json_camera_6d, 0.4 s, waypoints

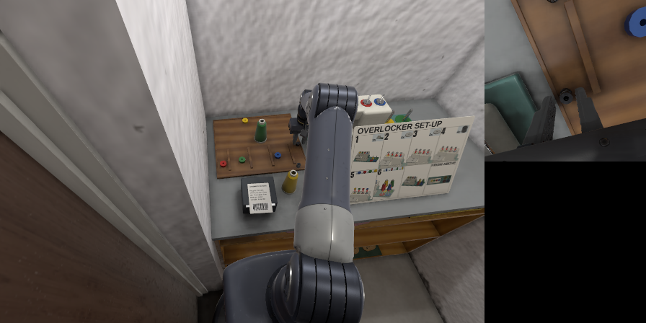R 246 -88 1031, 0 59 81, -100 5 -3, 28. Base. Head -7 54. Camera 818, 0 -59 -81
{"arm": {"position": [0.246, -0.088, 1.031], "rotation": [0.059, 0.808, -0.586, -0.998, 0.048, -0.034], "gripper": 0.028}, "base": [0.000, 0.000, 0.000], "head": [-0.127, 0.942]}

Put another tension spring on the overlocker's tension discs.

{"arm": {"position": [0.246, -0.084, 1.036], "rotation": [0.059, 0.810, -0.583, -0.998, 0.046, -0.036], "gripper": 0.028}, "base": [0.000, 0.001, 0.000], "head": [-0.126, 0.941]}
